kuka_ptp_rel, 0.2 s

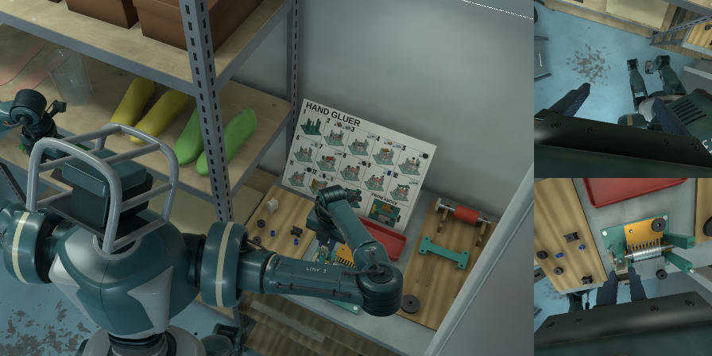R joints 47 106 -61 129 -90 73 -133, 274 -427 158, 0 0 -100, -36 -93 0, 19. L joints 130 60 -75 128 -40 112 -118, 229 221 432, 0 0 -100, -34 -94 0, 110. Torso joints 383. Base. Camera -501 -402 1421, 61 10 -79, 14 -99 -2

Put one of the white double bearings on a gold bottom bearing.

R: PTP_REL {A1 -0.47, A2 -0.35, A3 -0.62, A4 -0.16, A5 -0.77, A6 -0.81, A7 0.21}
R: GRIP(14.4)
